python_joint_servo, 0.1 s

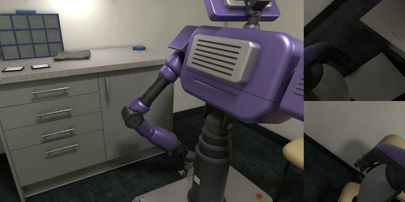R joints 88 6 -70 115 40 -117 86, 661 75 748, 0 0 -100, 100 0 0, 168, tips 26 -19 216, 37 182 218, 7 183 219, -22 184 213, -49 181 180. L joints -31 10 0 97 10 -13 -1, 251 405 26, 0 -1 -100, -100 3 0, 128, tips 25 -3 218, 42 -156 220, 11 -158 219, -18 -72 105, -38 -71 95. Torso joints 178. Camera -663 -636 1231, 43 82 -39, 89 -46 0
right.servo_j([1.536, 0.105, -1.225, 2.007, 0.700, -2.039, 1.508])
right.gripper.move(0.168)
right.move_thumb(0.026, -0.019, 0.216)
right.move_index(0.037, 0.182, 0.218)
right.move_middle(0.007, 0.183, 0.219)
right.move_ring(-0.022, 0.184, 0.213)
right.move_little(-0.049, 0.181, 0.180)
left.servo_j([-0.541, 0.178, -0.002, 1.697, 0.175, -0.235, -0.014])
left.gripper.move(0.128)
left.move_thumb(0.025, -0.003, 0.218)
left.move_index(0.042, -0.156, 0.220)
left.move_middle(0.011, -0.158, 0.219)
left.move_ring(-0.018, -0.072, 0.105)
left.move_little(-0.038, -0.071, 0.095)
torso.move(0.178)

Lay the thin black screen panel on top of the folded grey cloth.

right.move_thumb(0.026, -0.018, 0.216)
left.servo_j([-0.524, 0.133, 0.021, 1.695, 0.147, -0.250, -0.018])
left.gripper.move(0.113)
left.move_thumb(0.026, -0.008, 0.219)
left.move_index(0.042, -0.153, 0.220)
left.move_ring(-0.018, -0.073, 0.105)
left.move_little(-0.037, -0.071, 0.095)
